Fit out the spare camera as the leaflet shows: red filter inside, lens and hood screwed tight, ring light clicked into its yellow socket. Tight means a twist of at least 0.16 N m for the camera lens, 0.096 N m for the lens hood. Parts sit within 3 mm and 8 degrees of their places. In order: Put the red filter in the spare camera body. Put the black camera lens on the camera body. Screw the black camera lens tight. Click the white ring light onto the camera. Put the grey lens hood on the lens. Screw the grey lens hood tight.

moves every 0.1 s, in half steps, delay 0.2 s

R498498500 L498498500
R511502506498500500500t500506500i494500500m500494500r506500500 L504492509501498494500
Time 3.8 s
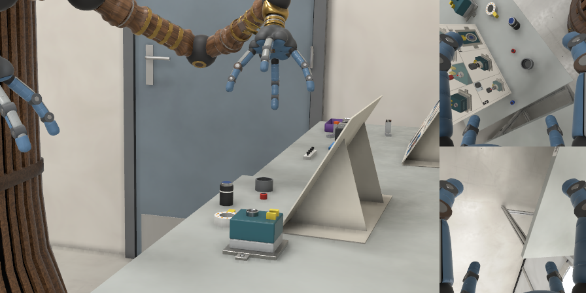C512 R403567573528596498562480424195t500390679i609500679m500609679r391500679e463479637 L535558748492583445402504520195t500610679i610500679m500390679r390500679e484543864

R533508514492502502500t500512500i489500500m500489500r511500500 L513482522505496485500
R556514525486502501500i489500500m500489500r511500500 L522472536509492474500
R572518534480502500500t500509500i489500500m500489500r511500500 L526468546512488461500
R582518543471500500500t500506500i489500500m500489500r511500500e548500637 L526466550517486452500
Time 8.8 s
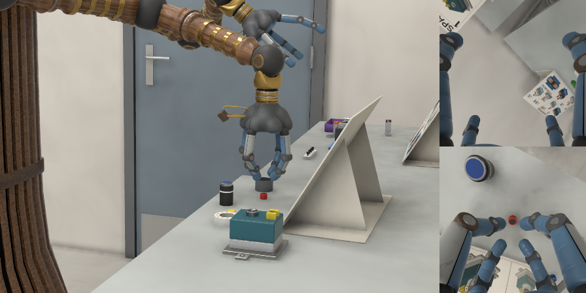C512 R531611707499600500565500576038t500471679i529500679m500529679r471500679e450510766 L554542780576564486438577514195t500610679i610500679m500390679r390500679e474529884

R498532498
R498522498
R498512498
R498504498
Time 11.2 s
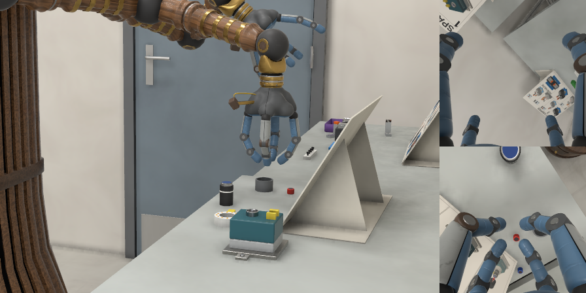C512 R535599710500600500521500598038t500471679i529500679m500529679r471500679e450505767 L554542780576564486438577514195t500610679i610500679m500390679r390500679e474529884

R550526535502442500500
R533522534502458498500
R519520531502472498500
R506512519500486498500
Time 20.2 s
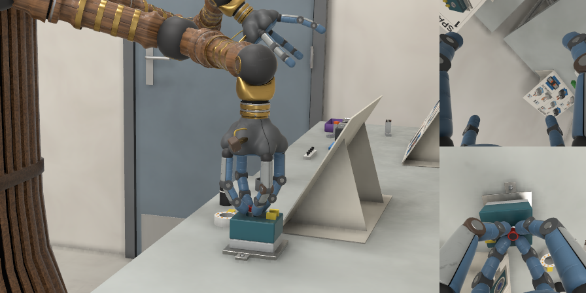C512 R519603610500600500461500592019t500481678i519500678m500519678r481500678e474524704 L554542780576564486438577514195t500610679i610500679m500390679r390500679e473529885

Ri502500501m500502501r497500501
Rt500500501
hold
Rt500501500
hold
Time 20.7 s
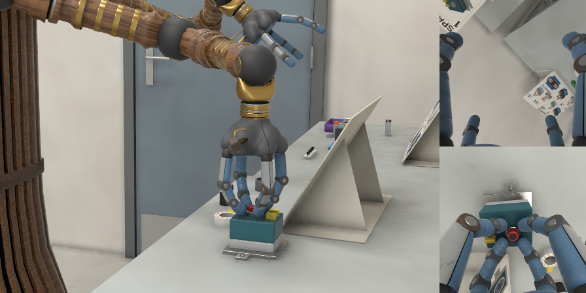C512 R519604610500600500461500592032t500474679i525500679m500525679r475500679e474525704 L554542780576564486438577514195t500610679i610500679m500390679r390500679e473529885

hold
R498478500t500495500i505500500m500505500r495500500
R496454503497498496500t500490500i510500500m500510500r491500500e502488512
R497434517491494484500r491500500e496488550
R499430535484490471500t500495500e485492589
R502446559478482460500
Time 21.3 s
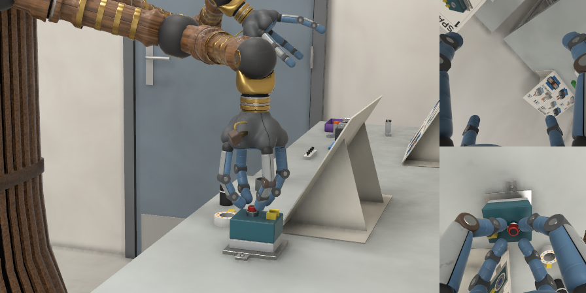C512 R520599610501600499461501592039t500470679i529500679m500529679r471500679e475523706 L554542780576564486438577515195t500610679i610500679m500390679r390500679e473529885

R503468575474476454500
R503484583472472453500
R499494588470468451500e425538625
R492502593471466459500e417540615
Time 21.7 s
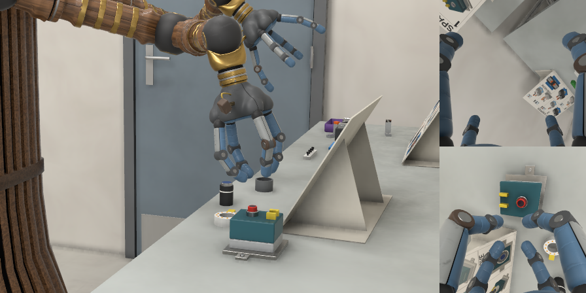C512 R522587622531594486453528584050t500465679i535500679m500535679r465500679e468524731 L554542781576564486438577514195t500610679i610500679m500390679r390500679e473529885

R485504599474462473500e410556598
R480506602477460488500
R476510605480458502500
R474512601486458523500
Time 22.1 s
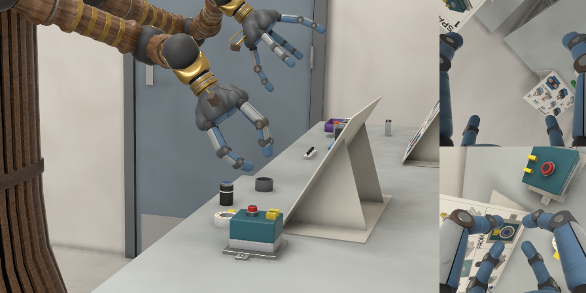C512 R522585643562576480447559560050t500465679i535500679m500535679r465500679e449534757 L554542780576564486438577515195t500610679i610500679m500390679r390500679e474529884

R474514595495460544500
R478514590499464557500
R477512586503466565500
R476512580505470562500
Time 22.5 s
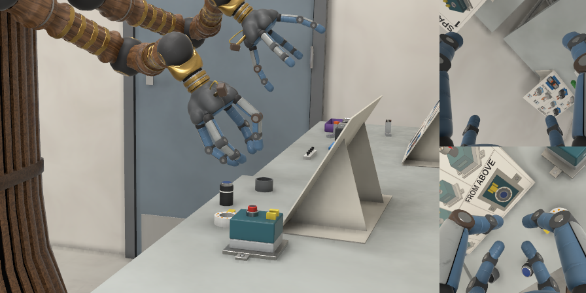C512 R516587667554583490423554533050t500465679i535500679m500535679r465500679e436541768 L554541780576564486438577514195t500610679i610500679m500390679r390500679e474529884

R474510573503476556500
R475510560502482542500
R481508547502486528500
R488506529502492518500
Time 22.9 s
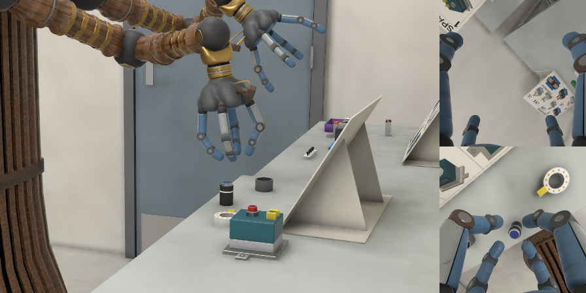C512 R510591685514599499402514513050t500465679i535500679m500535679r465500679e438535769 L554542780576564486438577515195t500610679i610500679m500390679r390500679e474529884

R494502511
hold
hold
R498502498i499500500m500499500r501500500
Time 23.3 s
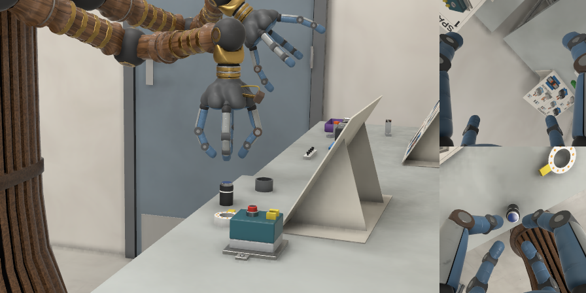C512 R507593693500600499400500507050t500465679i535500679m500535679r465500679e437535770 L554542780576564486438577514195t500610679i610500679m500390679r390500679e474529884

R498520498t500502499i497500499m500497499r503500499
R495542497t500505498i492500497m500492497r508500497
R495560497t500501499i498500499m500498499r502500499
R495570497t500504499i494500498m500494498r506500498
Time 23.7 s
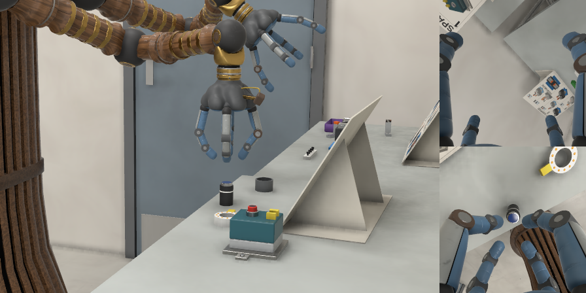C512 R507595693500600500400500507049t500466679i534500679m500534679r466500679e437535769 L554542780576564486438577514195t500610679i610500679m500390679r390500679e474529884

R498560498502500498500t500506497i491500496m500491496r509500496
R498548498t500508497i489500495m500488495r511500495
R498538498t500497502i505500503m500505503r494500503
R498532498m500510505
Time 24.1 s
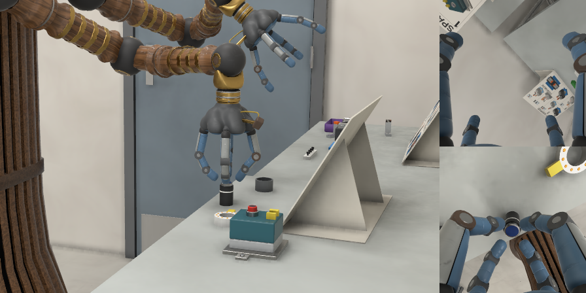C512 R507609692500600500400500507037t500471677i527500676m500527676r473500676e435541768 L554542780576564486438577515195t500610679i610500679m500390679r390500679e474529884

R498530498500500500500i512500506m500513506r487500506
R498518498m500506502r494500502
Ri502500500m500501500r499500500
hold
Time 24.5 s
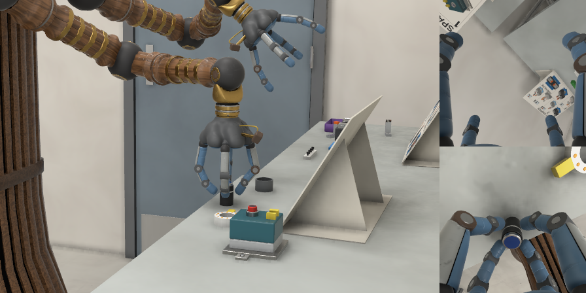C512 R506616692500600500400500507044t500468678i531500679m500532679r468500679e434544767 L554542780576564486438577514195t500610679i610500679m500390679r390500679e474529884

R498498500
Ri499500500
Rt500503500i497500500m500497500r503500500
Rt500508500i492500500m500491500r509500500
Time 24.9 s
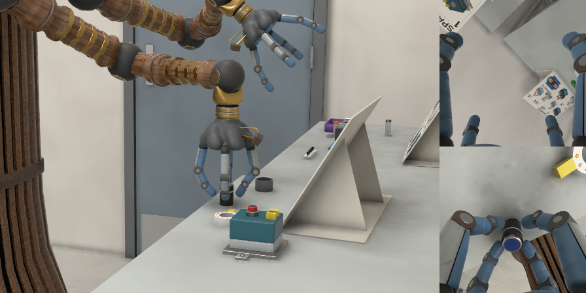C512 R507617692500600500400500507046t500468679i533500679m500533679r467500679e434544767 L554542780576564486438577514195t500610679i610500679m500390679r390500679e474529884

Rt500512500i488500500m500488500r512500500
Rt500503499i497500499m500497499r503500499
Rt500504498i493500497m500493497r506500497
Rt500508495i488500493m500487492r512500493
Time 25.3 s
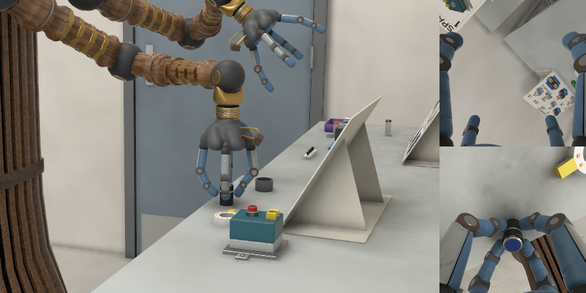C512 R507617692500600500400500507033t500475679i527500679m500527679r473500679e434544767 L554542780576564486438577515195t500610679i610500679m500390679r390500679e474529884

Rt500513493i481500490m500480489r519500490
hold
Rm500482491r517500491
hold
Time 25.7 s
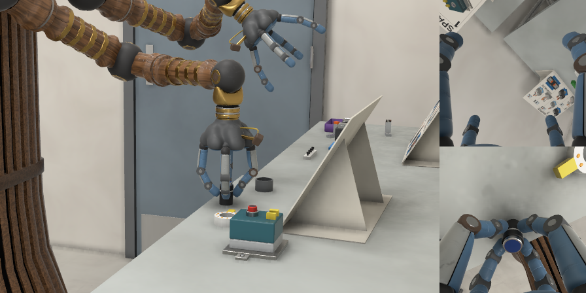C512 R507617692500600500400500507028t500476678i524500678m500524678r476500678e434544767 L554542780576564486438577514195t500610679i610500679m500390679r390500679e474529884

hold
R498476498e504496499
R497452496e508486500
R498432490500496498500e515476501
R502422479499488496500e524474495
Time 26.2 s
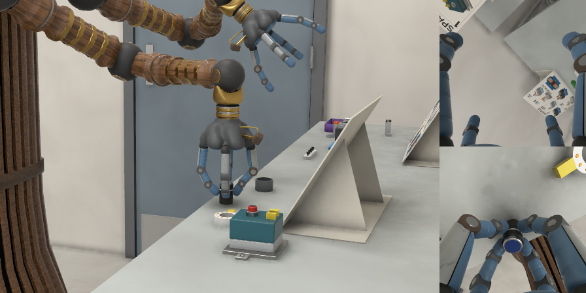C512 R507615692500600500400500507028t500477678i524500677m500524678r476500677e434544767 L554542780576564486438577514195t500610679i610500679m500390679r390500679e474529884

R510424451498476490500e532484479
R517434423497466486500e543494461
R518446409494458483500e545506450
R519452402490454482500
